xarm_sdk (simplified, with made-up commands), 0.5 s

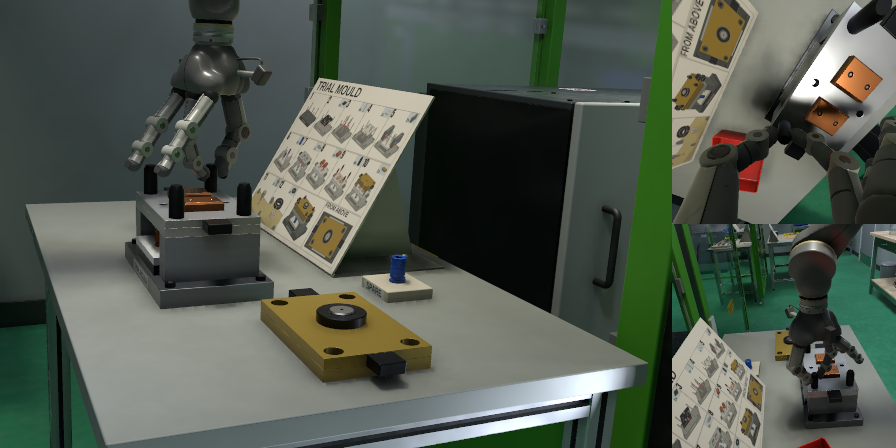R 558 -87 148, 0 0 -100, -94 -34 0, 14, tips 0 -19 176, 30 122 159, 0 18 178, -30 122 159. Camera 41 -1190 340, 55 81 -22, 83 -55 5
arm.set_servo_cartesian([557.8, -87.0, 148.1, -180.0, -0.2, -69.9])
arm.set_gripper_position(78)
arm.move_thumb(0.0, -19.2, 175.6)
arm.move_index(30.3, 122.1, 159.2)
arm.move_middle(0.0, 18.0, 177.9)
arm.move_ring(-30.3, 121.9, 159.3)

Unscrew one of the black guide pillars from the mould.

arm.set_servo_cartesian([558.0, -86.7, 148.6, -180.0, 0.2, -7.1])
arm.set_gripper_position(0)
arm.move_thumb(0.0, 10.4, 159.9)
arm.move_index(30.3, 107.4, 170.1)
arm.move_middle(0.0, -27.7, 150.2)
arm.move_ring(-30.3, 107.3, 170.2)
